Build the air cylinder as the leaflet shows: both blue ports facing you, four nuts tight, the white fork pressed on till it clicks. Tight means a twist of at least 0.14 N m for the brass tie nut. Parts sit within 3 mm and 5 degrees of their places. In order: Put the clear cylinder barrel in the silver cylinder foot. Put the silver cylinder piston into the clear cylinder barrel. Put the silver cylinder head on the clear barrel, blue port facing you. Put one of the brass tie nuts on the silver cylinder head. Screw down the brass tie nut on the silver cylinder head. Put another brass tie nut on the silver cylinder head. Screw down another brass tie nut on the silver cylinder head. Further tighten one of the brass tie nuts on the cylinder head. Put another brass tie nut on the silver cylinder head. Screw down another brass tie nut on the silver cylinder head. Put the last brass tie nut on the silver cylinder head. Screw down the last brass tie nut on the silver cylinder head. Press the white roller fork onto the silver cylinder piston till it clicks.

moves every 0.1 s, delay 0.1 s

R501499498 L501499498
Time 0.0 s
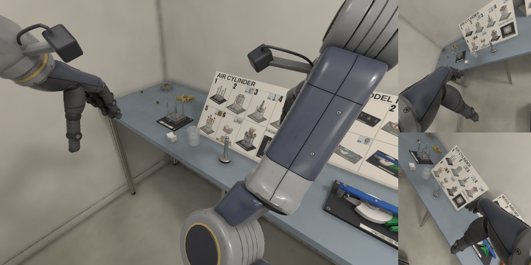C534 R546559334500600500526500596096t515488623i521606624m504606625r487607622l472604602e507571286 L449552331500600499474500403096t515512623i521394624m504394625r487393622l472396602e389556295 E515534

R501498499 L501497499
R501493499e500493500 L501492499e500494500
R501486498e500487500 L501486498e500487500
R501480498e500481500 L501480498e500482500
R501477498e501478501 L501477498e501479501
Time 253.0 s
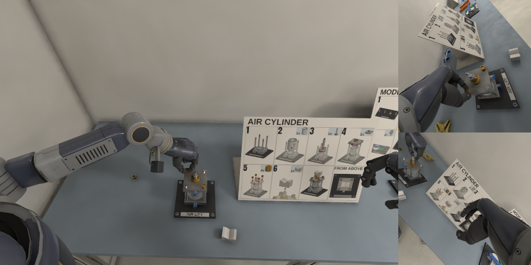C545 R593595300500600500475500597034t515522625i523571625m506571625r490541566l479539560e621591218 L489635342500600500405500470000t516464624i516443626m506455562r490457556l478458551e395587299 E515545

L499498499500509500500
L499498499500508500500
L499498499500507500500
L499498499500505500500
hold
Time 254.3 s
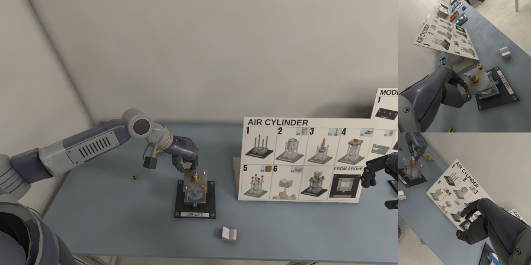C545 R593595300500600500475500597034t515522625i523571625m506571625r490541566l479539560e621591218 L489635343500600501401500485005t517466624i516439626m506455562r490457556l478458551e397587301 E515545

L500500499t498505500i499496499m500501504r500501504l500501503
Lt498503500m500501508r500502507l500501504
Lm500500505r500501504l500501502
Lt499500500r500499504l501502504
Lm500500502r500500502
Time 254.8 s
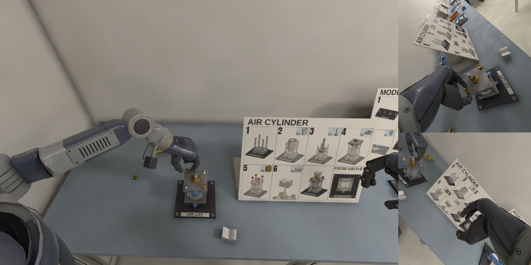C545 R593595300500600500475500597034t515522625i523571625m506571625r490541566l479539560e621591218 L489635343500600500401500485012t516472624i515434625m506457570r490459562l478460555e397587301 E515545

Lm500500502r500500502l501501503
Lm500500502
Lm500500502r500501501l500500502
Lm500500502r500501501
hold
L499500499r500500501
L499501499
hold
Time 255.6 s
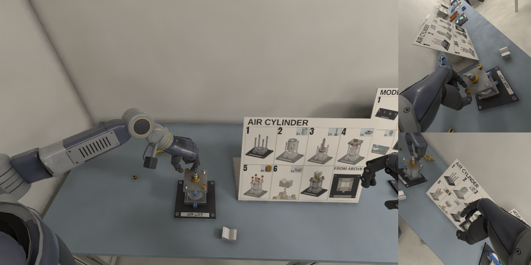C545 R593595300500600500475500597034t515522625i523571625m506571625r490541566l479539560e621591218 L489635342500600500401500485012t515472624i515434625m507457574r490460566l478461560e397587301 E515545

L500500499
hold
hold
L500500499500483500500
L499500499500467500500
L499499498500461500500
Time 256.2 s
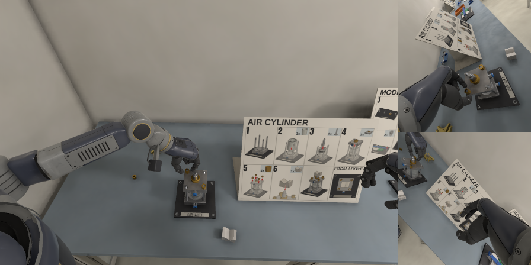C545 R593595300500600500475500597034t515522625i523571625m506571625r490541566l479539560e621591218 L489636342500600500405500469012t515472624i515434625m507457574r490460566l478461560e396587300 E515545

L500499498500460500500
L500499499500460500500
L501499500500460499500
L501499500501460500500e524522512
L500499500501463500500
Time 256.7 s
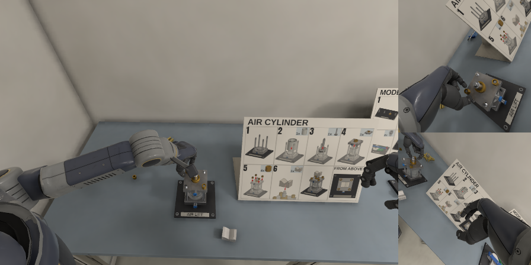C545 R593595301500600500475500597034t515522625i523571625m506571625r490541566l479539560e621591218 L489636342501600499451500413012t515472624i515434625m507457574r490460566l478461560e399594298 E515545

L499499499500477500500
L499500499500491501500
L499500499
hold
Lt500496500i500503500
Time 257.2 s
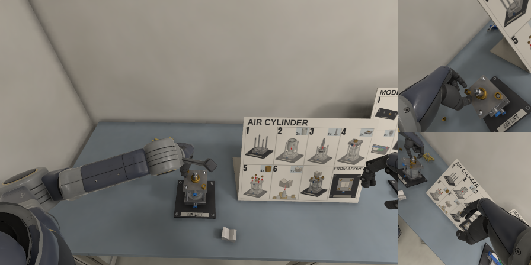C545 R593595300500600500475500597034t515522625i523571625m506571625r490541566l479539560e621591218 L489636342500600500478500402012t515472624i515434625m507457574r490460566l478461560e406600302 E515545

Lt500495500i500504500
Lt500495500
Lt500495500i501505500
Lt500496500i501504500
Lt500495500i501504500
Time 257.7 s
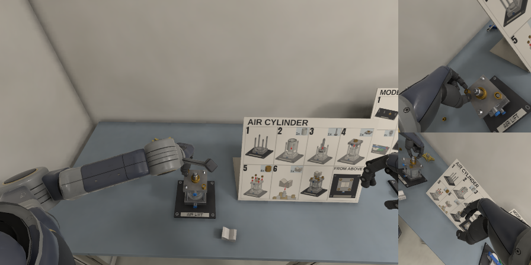C545 R593595300500600500475500597034t515522625i523571625m506571625r490541566l479539560e621591218 L489636342500600500478500402004t515467625i516439625m507457574r490460566l478461560e406600303 E515545

Lt500501500i500505500
Lt501487496i502512496m500500499r500500499l501499499
Lt502474489i504524489m500500497r500500497l501500497
Lt505463481i507533481
Li506531482m500500497r500500497l501500497
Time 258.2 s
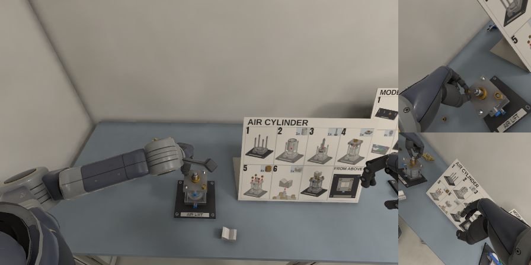C545 R593595300500600500475500597034t515522625i523571625m506571625r490541566l479539560e621591218 L489636342500600500478500402000t515465624i517443625m507456572r490460564l479461558e406600302 E515545

Li506532482m500500497r500500497l501499497
Lm500500497
Lm500500497r500500497l500500498
Lm500500497r500500497l500500498
L499499500500501500500
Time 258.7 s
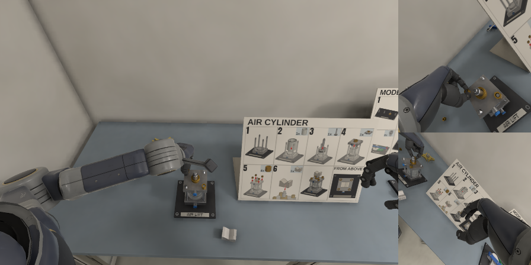C545 R593595300500600500475500597034t515522625i523571625m506571625r490541566l479539560e621591218 L489636342500600500478500402000t515464624i516443625m507456568r490460560l479460555e406600302 E515545

L499499499500507500500m500500497r500499497l500499498
L499499499500512500500
L499499499500514500500e488490496
L500499499500514499500m500499498r500499499l500499499
L500499499500509499500
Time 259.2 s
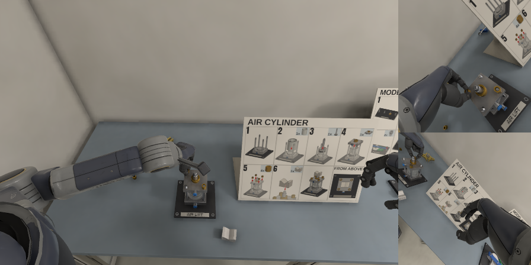C545 R593595300500600500475500597034t515522625i523571625m506571625r490541566l479539560e621591218 L489636342499600500461500408000t517464624i516443625m507456565r490459557l478459552e403597301 E515545

hold
L500499499500501500500t502465482r499499499l500499499
L500499499500501500500
L500499499500501500500
L500499499500502500500
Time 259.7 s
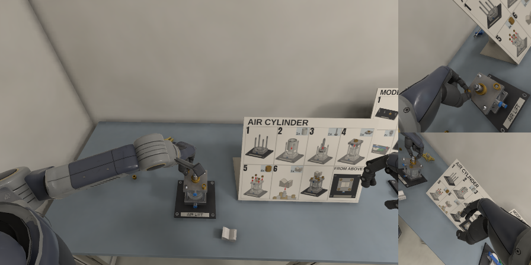C545 R593595300500600500475500597034t515522625i523571625m506571625r490541566l479539560e621591218 L489636342500600500456500410000t517464624i516443625m507455563r490458556l478458551e401596300 E515545

hold
L500499499500501500500
hold
L500499499500501500500
hold
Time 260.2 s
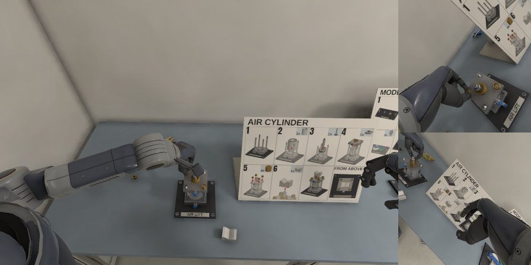C545 R593595300500600500475500597034t515522625i523571625m506571625r490541566l479539560e621591218 L489636342500600500454500411000t517464624i516443625m507455563r489458556l478458551e400595300 E515545

hold
L500499499500502500500
L500499499500504500500
L500499499500504500500
L500499499500504500500
